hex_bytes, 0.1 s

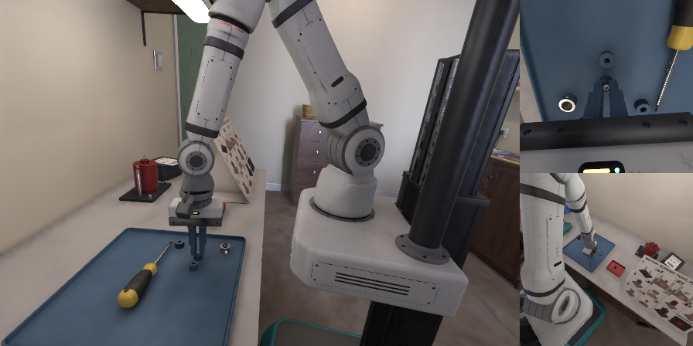R -124 353 481, 0 100 0, -100 0 -8, 8. Base. Camera 1164, 2 31 95, 100 -6 0

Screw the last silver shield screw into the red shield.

8017FA7CE800800800F2A800800800
